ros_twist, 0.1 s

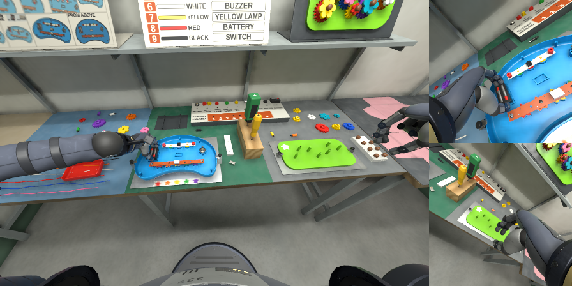R 358 -420 266, 0 0 -100, 100 10 0, 19, tips 15 29 124, 24 64 125, 6 63 125, -10 40 66, -21 39 60. L 504 256 46, 6 -13 -99, -100 -7 -5, 48, tips 15 -15 124, 24 -79 125, 7 -79 125, -10 -43 56, -22 -42 51. Base. Head 0 49. Camera 126 -1 534, 66 0 -75, 0 -100 0

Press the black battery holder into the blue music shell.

right_twist: {linear: {x: 0.000, y: 0.000, z: 0.000}, angular: {x: 0.00, y: 0.00, z: 0.00}}
right_gripper: {position: 0.019}
right_thumb: {thumb_x: 0.000, thumb_y: 0.000, thumb_z: 0.000}
right_index: {index_x: 0.000, index_y: 0.000, index_z: 0.000}
right_middle: {middle_x: 0.000, middle_y: 0.000, middle_z: 0.000}
right_ring: {ring_x: 0.000, ring_y: 0.000, ring_z: 0.000}
right_little: {little_x: 0.000, little_y: 0.000, little_z: 0.000}
left_twist: {linear: {x: 0.026, y: 0.000, z: 0.079}, angular: {x: 0.07, y: -0.31, z: 0.01}}
left_gripper: {position: 0.034}
left_thumb: {thumb_x: 0.000, thumb_y: 0.000, thumb_z: 0.000}
left_index: {index_x: 0.000, index_y: 0.000, index_z: 0.000}
left_middle: {middle_x: 0.000, middle_y: 0.000, middle_z: 0.000}
left_ring: {ring_x: 0.000, ring_y: 0.000, ring_z: 0.000}
left_little: {little_x: 0.000, little_y: 0.000, little_z: 0.000}
cmd_vel: {linear: {x: 0.000, y: 0.000}, angular: {z: 0.00}}
head: {pan: 0.00, tilt: 0.00}
